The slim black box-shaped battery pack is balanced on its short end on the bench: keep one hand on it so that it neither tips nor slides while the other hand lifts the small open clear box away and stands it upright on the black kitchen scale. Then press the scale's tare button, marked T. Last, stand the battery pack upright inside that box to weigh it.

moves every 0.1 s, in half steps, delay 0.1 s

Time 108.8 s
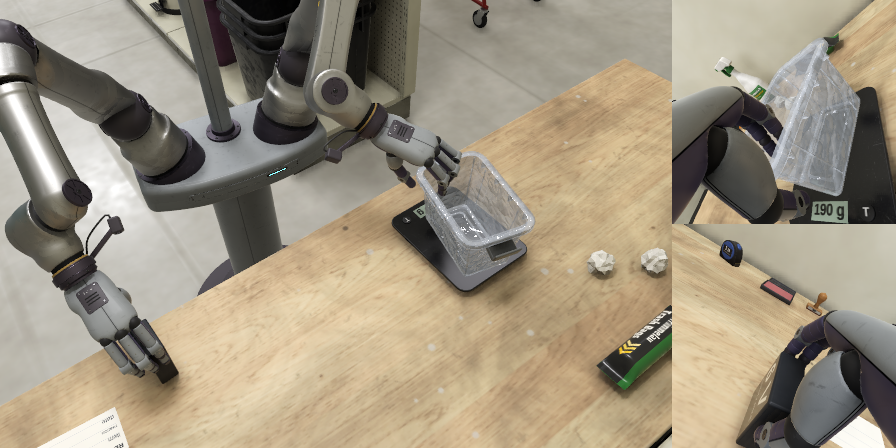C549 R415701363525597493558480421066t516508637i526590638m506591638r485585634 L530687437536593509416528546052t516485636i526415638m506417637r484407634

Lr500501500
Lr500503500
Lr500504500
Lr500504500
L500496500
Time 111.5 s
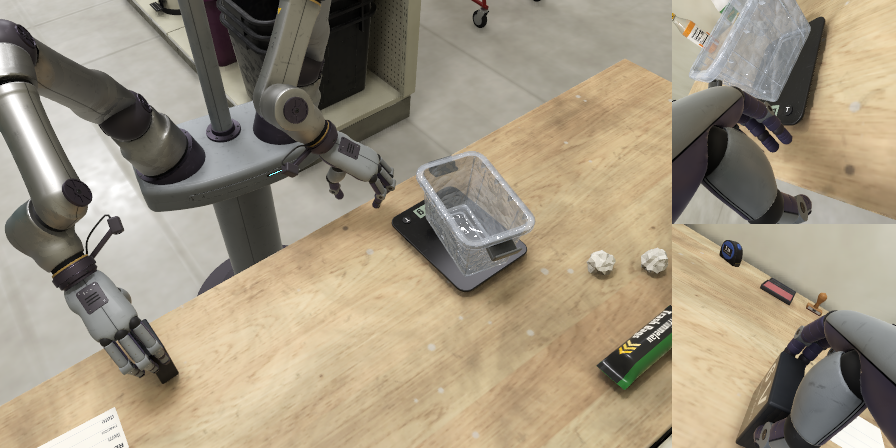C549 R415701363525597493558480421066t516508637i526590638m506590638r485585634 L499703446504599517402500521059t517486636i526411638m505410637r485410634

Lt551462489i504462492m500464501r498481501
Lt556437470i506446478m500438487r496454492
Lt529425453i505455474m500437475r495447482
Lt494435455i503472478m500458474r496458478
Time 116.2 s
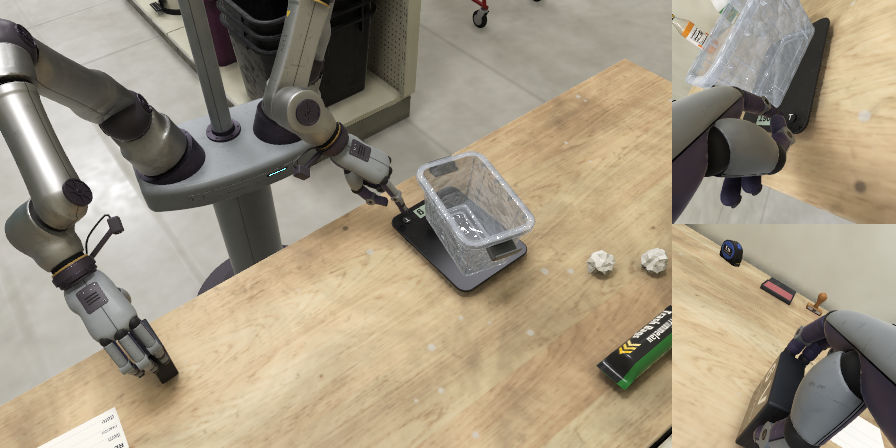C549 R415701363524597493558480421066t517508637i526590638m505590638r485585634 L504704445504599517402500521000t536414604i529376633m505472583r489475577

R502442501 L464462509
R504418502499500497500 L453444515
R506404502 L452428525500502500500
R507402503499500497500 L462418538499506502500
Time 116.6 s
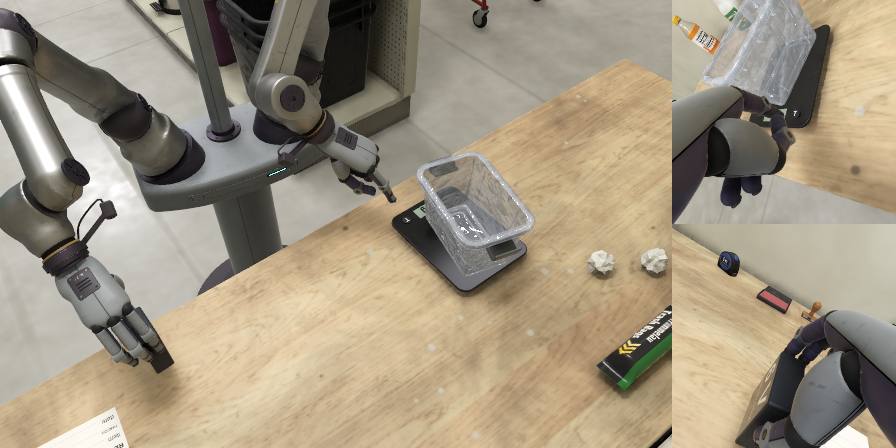C549 R416687364525596493558479421066t517508637i526590638m505590638r485585634 L495694448504599516402500522000t536414604i529376633m506472583r489475577

R514400508 L479412550497506503500
R525406513499502497500 L497414558497508503500
R546422524500504496500 L521424563497510501500
R568440533499504493500 L544438564495510502500
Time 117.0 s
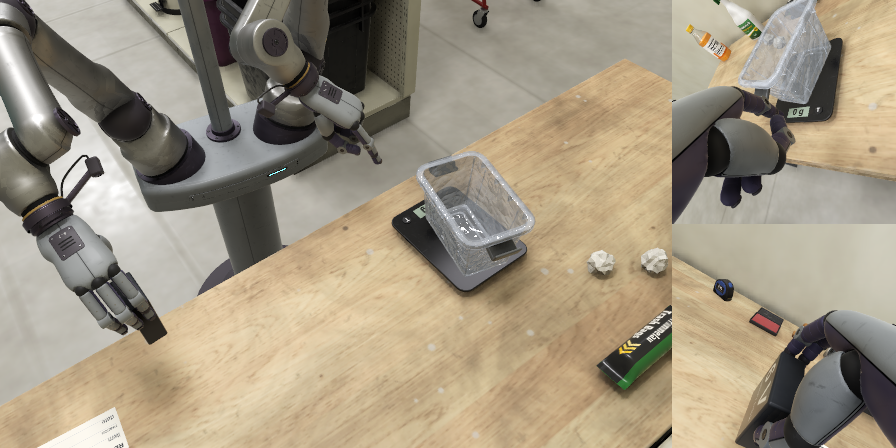C549 R419669365526596492557478421066t517508637i526590638m506590638r485585634 L492678457503599514403500526000t536414604i529376633m505472583r489475577

R586462543498504495500 L570460560495508502500
R593480548498504495500 L584480553497508503500
R598488550499504493500 L593490548497508501500
R596488549499506493500 L596494545496508500500
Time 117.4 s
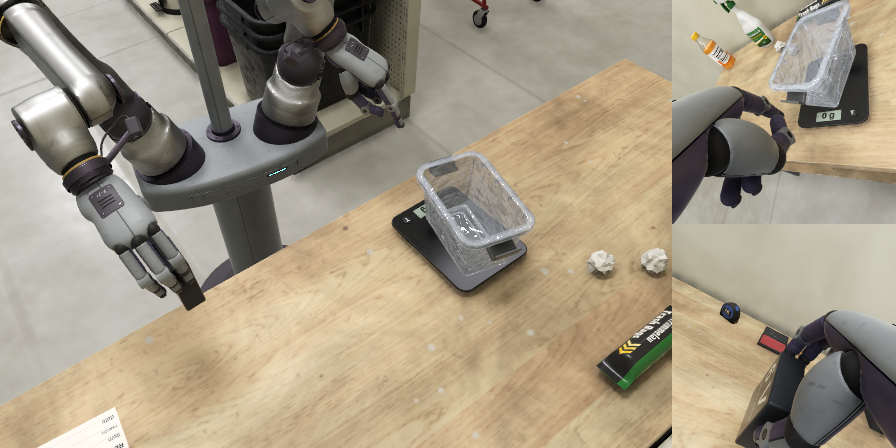C549 R439659375530595490553475419066t517508637i526590638m505590638r485585634 L508668471502600510406498533000t536414604i529376633m505472583r489475577

R598490550500506494500 L597496543494508500500
R597490552500504494500 L596496545494510500500
R598490550499504493500 L598496546494510500500
R596488549499504493500 L598494546494508500500
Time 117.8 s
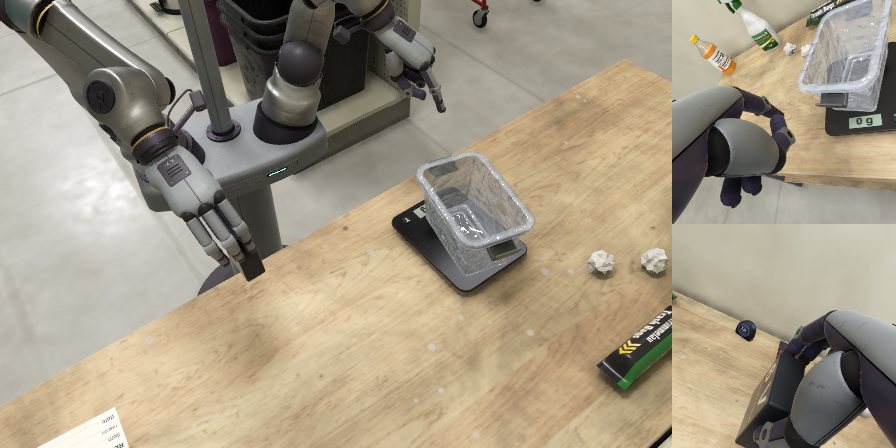C549 R457657384532594488549473417066t517508637i526590638m506590638r485585634 L526668479501600507408499539000t536414604i529376633m506472583r489475577

R594490549499506493500 L594494544494508500500
R595488547499506493500 L594496544494508500500
R595490547500504494500 L591496541496506498500
R595490547500504494500 L580496536496506498500
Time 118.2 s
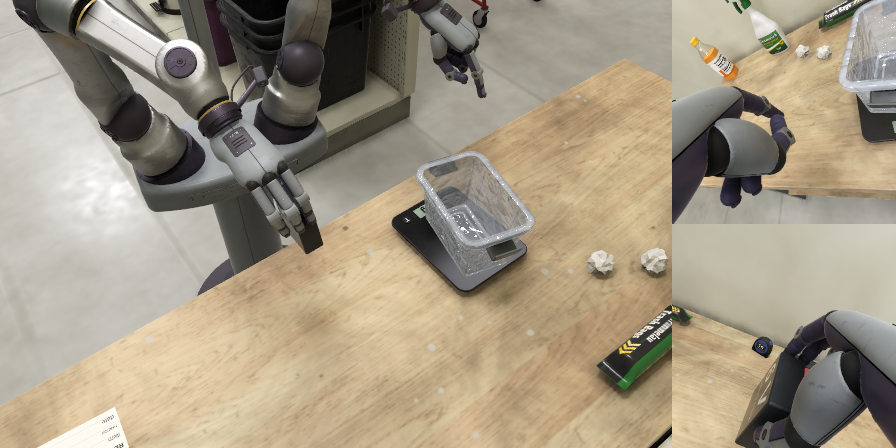C549 R479655395536592485544469416066t517508637i526590638m505590638r485585634 L546667489500600503411499545000t536414604i529376633m506472583r489475577

R594490549498506495500 L558498527496504498500
R593490548498504495500 L537498516498502499500
R594492544498502495500 L517498505
R593496542499502493500 L506500500
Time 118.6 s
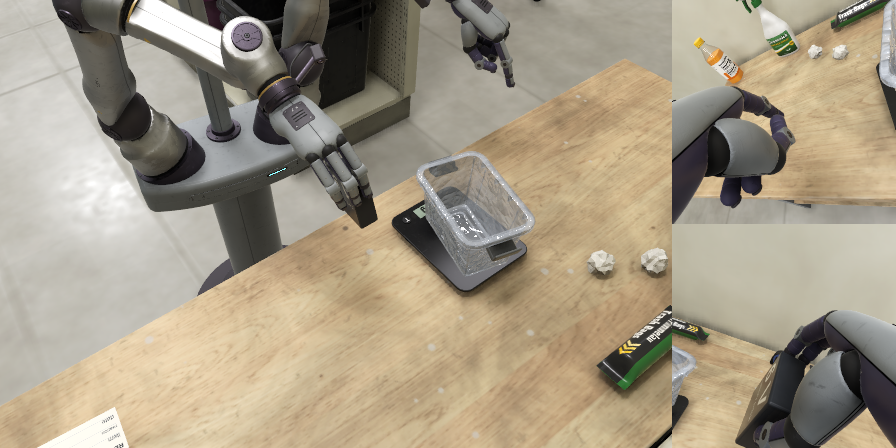C549 R499653405539591483540467414066t517508637i526590638m506590638r485585634 L559666495500600501412499548000t536414604i529376633m506472583r489475577

R591502541497500492500
R588506537496498494500
R587508535496496494500
R586512532497494492500
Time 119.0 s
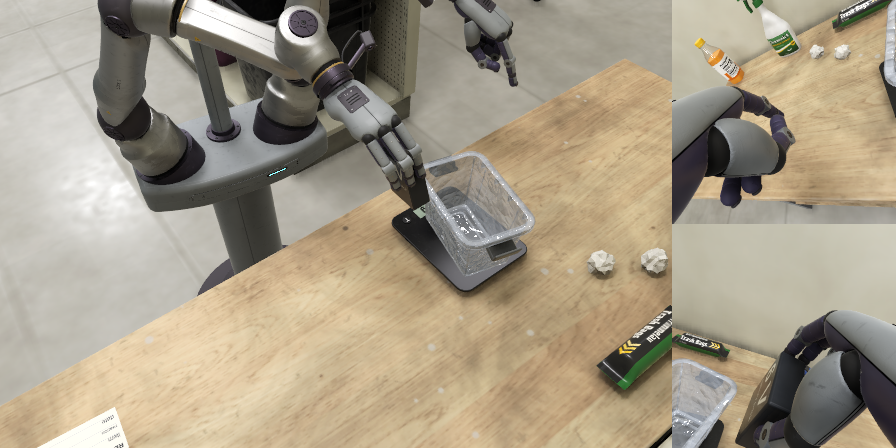C549 R519653414543588481538464415066t517508637i526590638m505590638r485585634 L560666495500600501412500548000t536414604i529376633m505472583r489475577

R585514530497492492500
R583514529497492492500
R579514529497494492500
R574514525496494494500
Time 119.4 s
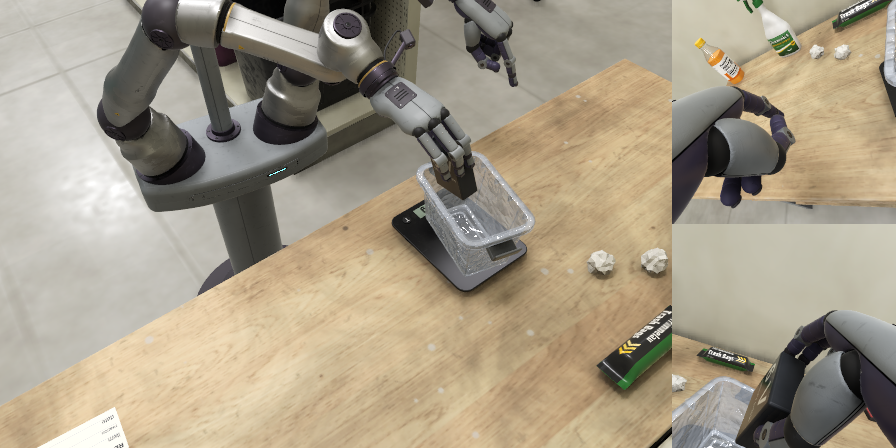C549 R538656421548586482541460418066t517508637i526590638m505590638r485585634 L560666495500600501412500548000t536414604i529376633m505472583r489475577

R556510517498494495500
R536504513
R517500505499498497500
hold
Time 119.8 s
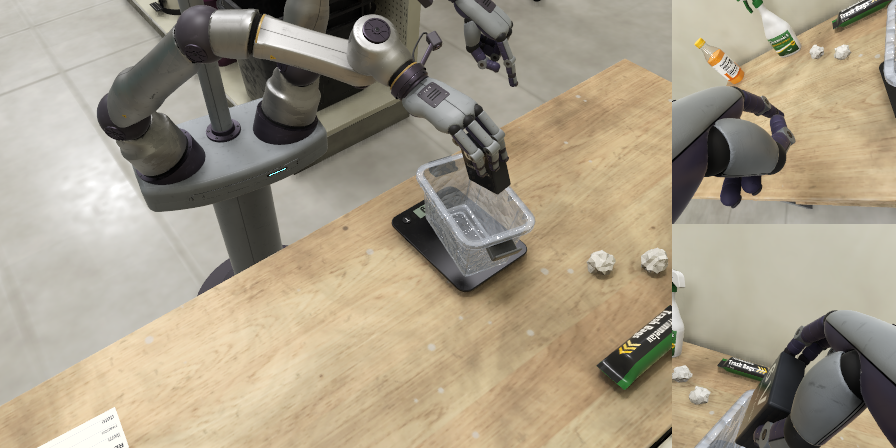C549 R551658425551584482542458420066t517508637i526590638m506590638r485585634 L560666495500600501412500548000t536414604i529376633m505472583r489475577

hold
hold
R500512500501502503500
R499528502501502507500
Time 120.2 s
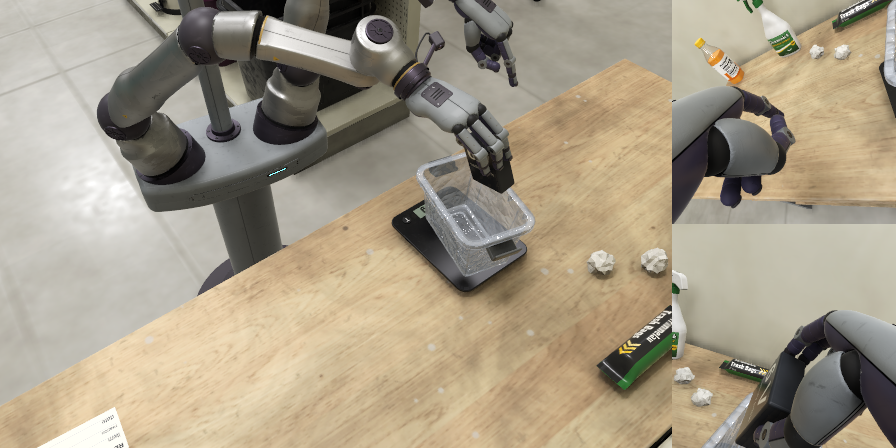C549 R552658425552584482542457420066t517508637i526590638m506590638r485585634 L560666495500600501412500548000t536414604i529376633m505472583r489475577

R499546502503502514500
R497562501506502518500
R501570503507502520500
R501566498506502522500
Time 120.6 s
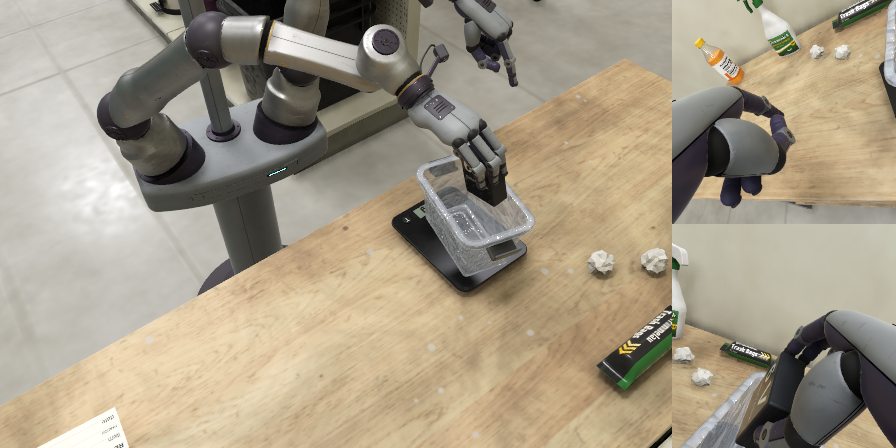C549 R551668426543589484545463419066t517508637i526590638m505590638r485585634 L560666495500600501412500548000t536414604i529376633m505472583r489475577

R503562499506502522500
R503554499507502518500
R504550502506500516500
R502550501503500512500
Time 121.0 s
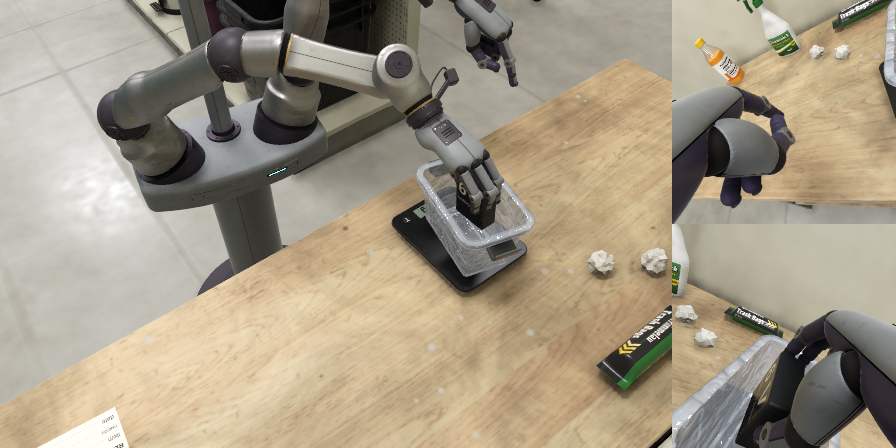C549 R551682426529595488548475416066t517508637i526590638m506590638r485585634 L560666495500600501412500548000t536414604i529376633m505472583r489475577

R500542500501500507500
R500534500
R500524500
R500516500
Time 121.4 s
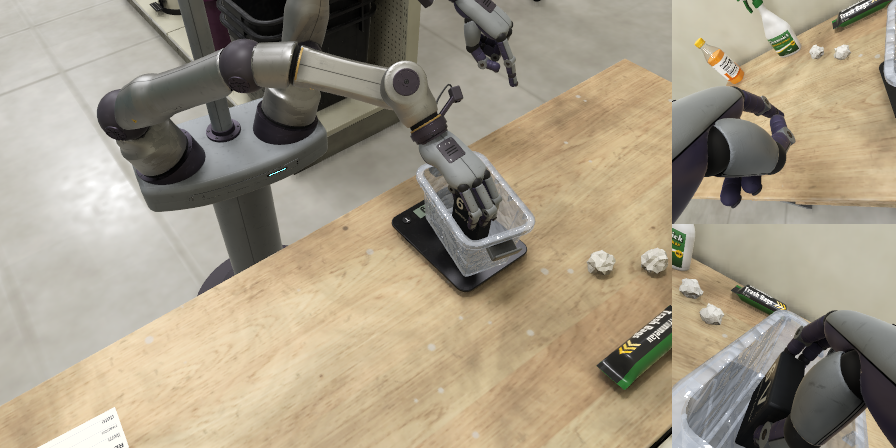C549 R551692426523597490550479416066t517508637i526590638m505590638r485585634 L560666495500600501412500548000t536414604i529376633m506472583r489475577

R500514500
R500512500
hold
R498502499
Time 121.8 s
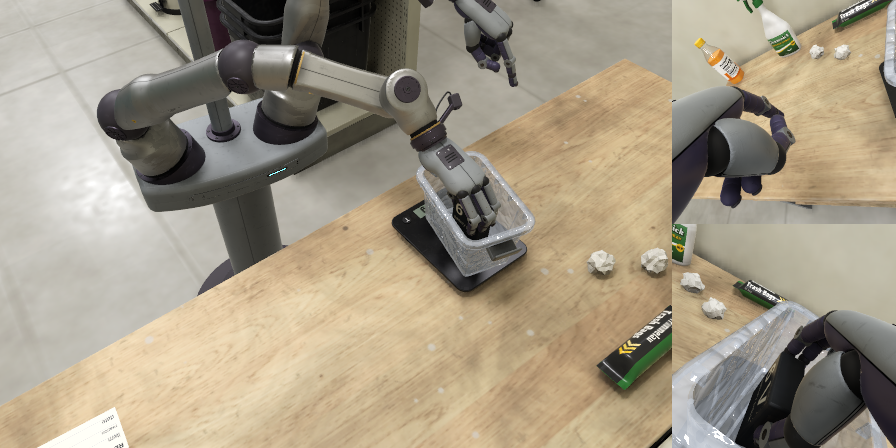C549 R551695426523597490550479416066t517508637i526590638m506590638r485585634 L560666495500600501412500548000t536414604i529376633m505472583r489475577

hold
hold
Rt501531496i499484498m499490498
Rt500510500i500494500m500497500
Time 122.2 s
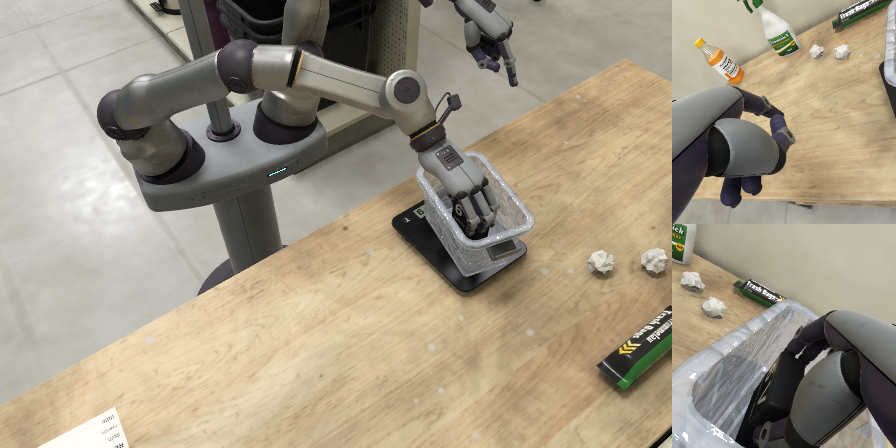C549 R551695426523597490550479416066t517508637i526590638m505590638r485585634 L560666495500600501412500548000t536414604i529376633m505472583r489475577

Rt500499500i500501500m500501500r500501500
Rt500499500i500501500m500501500r500502500
Rt500499500i500502500m500502500r500503500
Rt500499500i500502500m500502500r500503500
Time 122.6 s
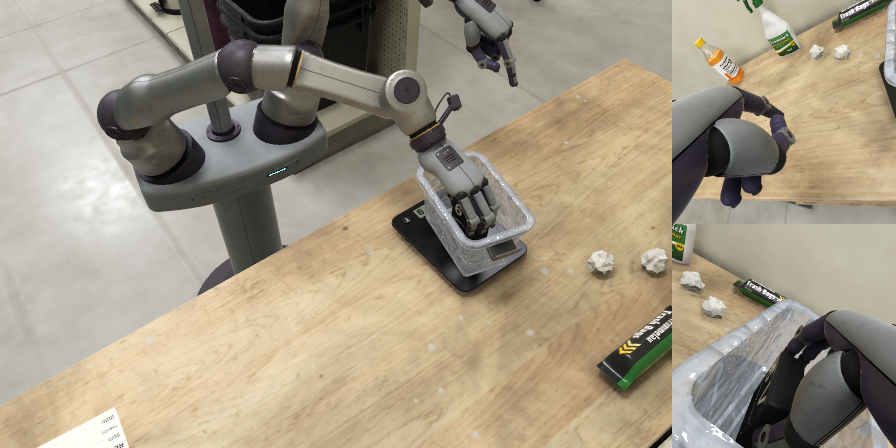C549 R551696426523597490550479416071t517505637i526592638m506592638r485586634 L560666495500600501412500548000t536414604i529376633m505472583r489475577

Rt500496500i500505500m500506500r499507500
Rt500492500i501511500m500510500r499515500
Rt500492500i501512500m500511500r498517500
Ri501507500
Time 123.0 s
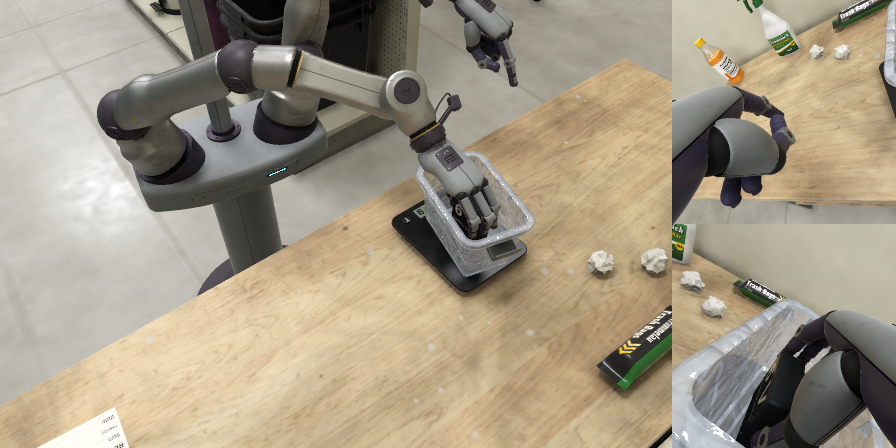C549 R551696426523597490550479416081t517501637i527598638m506598638r484594634 L560666495500600501412500548000t536414604i529376633m506472583r489475577

Rt500499500
hold
hold
hold
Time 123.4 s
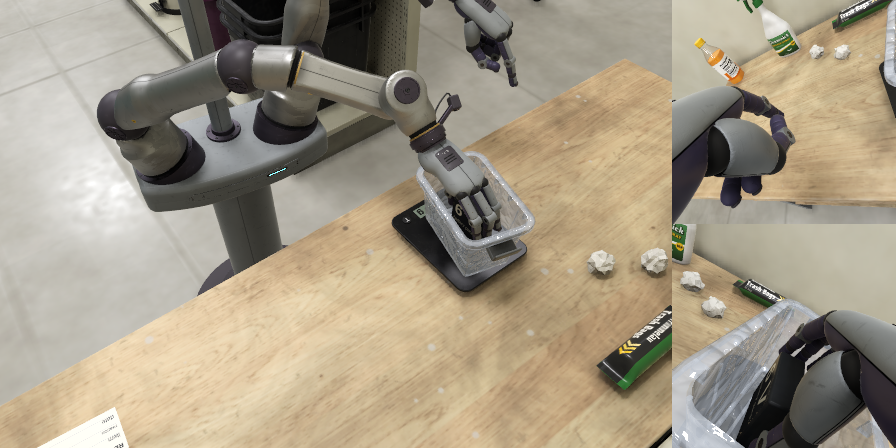C549 R551696426523597490550479416093t517497637i527605638m506605638r483606634 L560666495500600501412500548000t536414604i529376633m505472583r489475577

R500498500
R500490500
R502478501
R500466500
R500456500
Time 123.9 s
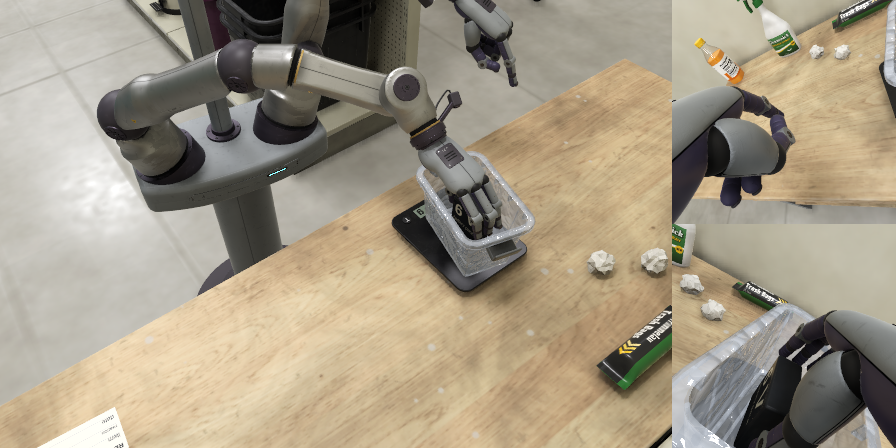C549 R551692426523597490550479416092t517497637i527605638m505605638r483606634 L560666495500600501412500548000t536414604i529376633m505472583r489475577

R498442499497500492500
R497434501493500482500
R489428500490500478500
R480430500492500479500
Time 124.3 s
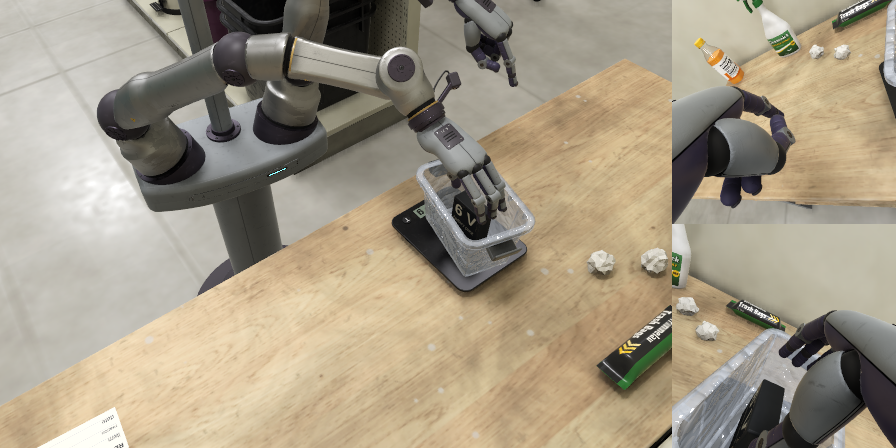C549 R551681426530595487548474416092t517497637i527605638m506605638r483606634 L560666495500600501412499548000t536414604i529376633m505472583r489475577

R456438492
R433450485502500501500
R419460481505500509500
R416466482504500510500
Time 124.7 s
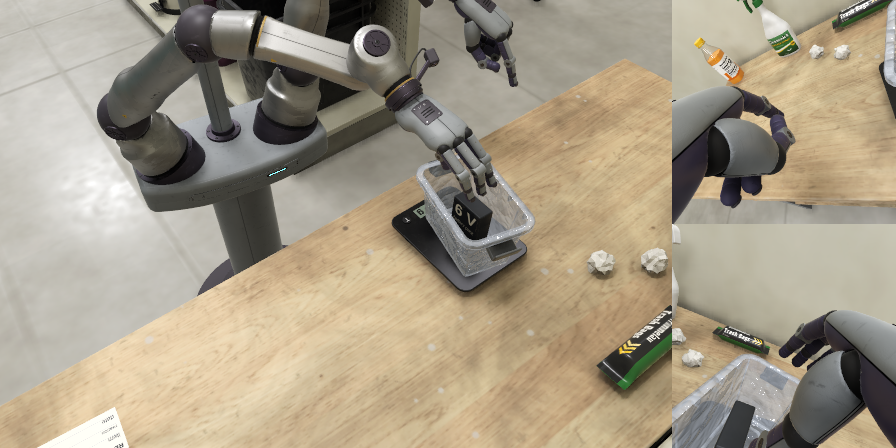C549 R540666423537592484546467417092t517497637i527605638m506605638r483606634 L560666495500600501412499548000t536414604i529376633m506472583r489475577

R421468482504500510500
R433474485504498510500
R451482488503500508500
R470490494502500505500
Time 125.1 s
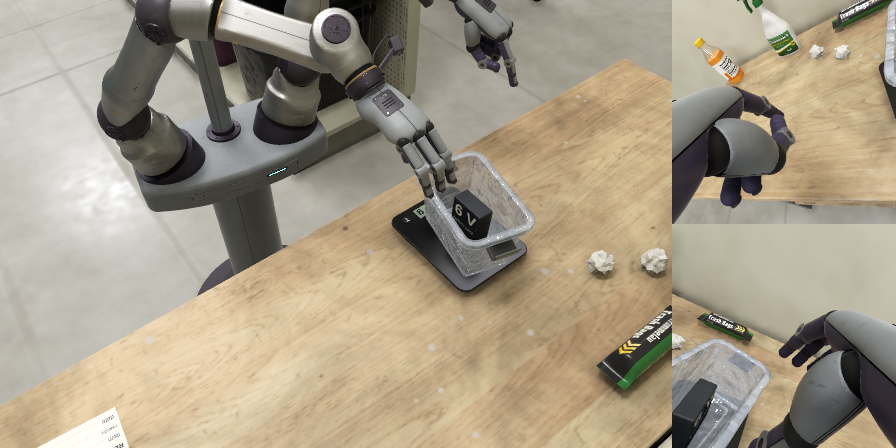C549 R525661420531594487548472417092t517497637i527605638m506605638r483606634 L560666495500600501412499548000t536414604i529376633m505472583r489475577

R486496498
hold
hold
hold
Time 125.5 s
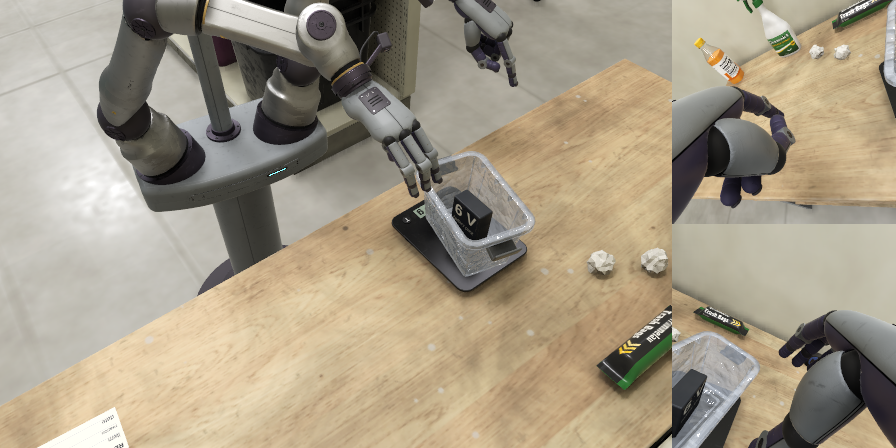C549 R521659419529595488549474417092t517497637i527605638m505605638r483606634 L560666495500600501412499548000t536414604i529376633m505472583r489475577

hold
hold
hold
hold
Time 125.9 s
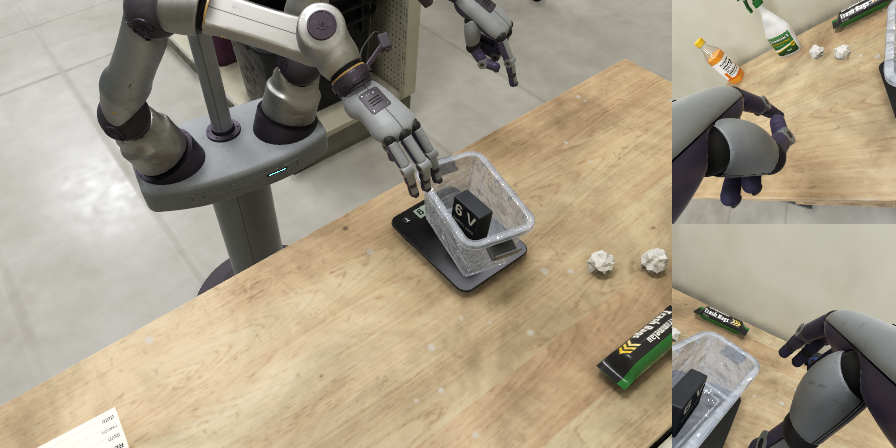C549 R521659419529595488549474417092t517497637i527605638m505605638r483606634 L560666495500600501412500548000t536414604i529376633m505472583r489475577

hold
hold
hold
hold
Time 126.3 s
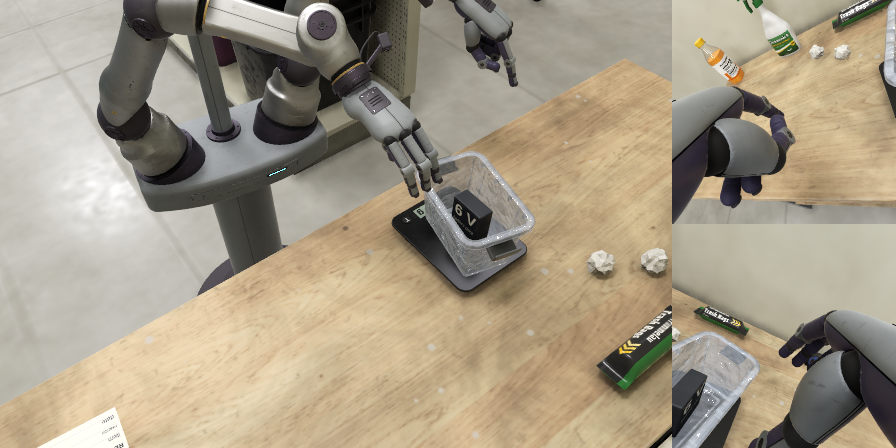C549 R521659419529595488549474417092t517497637i527605638m506605638r483606634 L560666495500600501412500548000t536414604i529376633m505472583r489475577

done
